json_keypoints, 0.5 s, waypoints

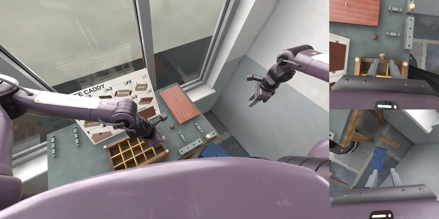R 443 -554 149, 0 0 -100, 85 -52 0, 36. L 329 -19 128, 12 -35 -93, -94 -34 0, 31. Base. Camera 124 -13 711, 52 -8 -85, -15 -99 0
{"right": {"points": [443.1, -554.3, 269.4, 418.6, -539.4, 149.6, 466.5, -568.8, 149.3]}, "left": {"points": [313.7, 22.1, 239.6, 304.4, -28.1, 128.0, 352.7, -10.6, 128.0]}, "base": [0.0, 0.0, 0.000]}

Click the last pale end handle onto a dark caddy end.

{"right": {"points": [443.3, -554.3, 269.2, 418.6, -539.3, 149.3, 466.5, -568.7, 149.0]}, "left": {"points": [293.0, -149.2, 205.8, 294.0, -229.3, 112.8, 342.4, -211.8, 112.6]}, "base": [0.0, 0.1, 0.000]}
